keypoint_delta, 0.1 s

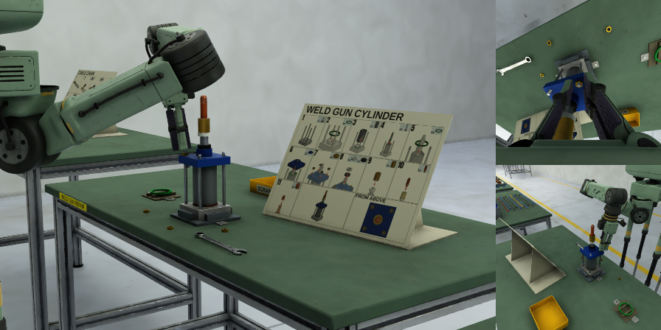R -158 225 1664, 15 99 -3, -23 6 97, 19. Base. Camera 408, 0 17 99, 100 0 0

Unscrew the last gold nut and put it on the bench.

R500512500498501510502500492 B500500500
